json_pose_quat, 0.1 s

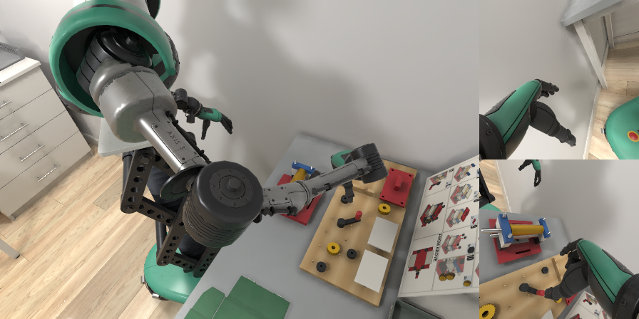R 455 -280 931, 16 -2 -99, 11 99 0, 55, tips 15 -1 125, 15 95 125, 6 44 74, -10 40 66, -21 39 60. L 185 246 744, 0 0 -100, -100 0 0, 96, tips 15 12 123, 21 -106 124, 4 -106 125, -13 -107 122, -28 -104 102. Base. Camera 126 -722 1579, 10 69 -72, 97 -24 -9
{"right": {"position": [0.455, -0.280, 0.931], "rotation": [0.083, 0.054, 0.995, -0.003], "gripper": 0.055, "thumb": [0.015, -0.001, 0.125], "index": [0.015, 0.095, 0.125], "middle": [0.006, 0.044, 0.074], "ring": [-0.010, 0.040, 0.066], "little": [-0.021, 0.039, 0.060]}, "left": {"position": [0.185, 0.246, 0.744], "rotation": [0.001, -0.707, 0.708, 0.000], "gripper": 0.096, "thumb": [0.015, 0.012, 0.123], "index": [0.021, -0.106, 0.124], "middle": [0.004, -0.106, 0.125], "ring": [-0.013, -0.107, 0.122], "little": [-0.028, -0.104, 0.102]}, "base": [0.000, 0.000, 0.000]}

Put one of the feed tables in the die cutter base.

{"right": {"position": [0.470, -0.316, 0.921], "rotation": [0.069, 0.179, 0.981, -0.013], "gripper": 0.056, "ring": [-0.010, 0.040, 0.065]}, "left": {"position": [0.185, 0.247, 0.744]}}
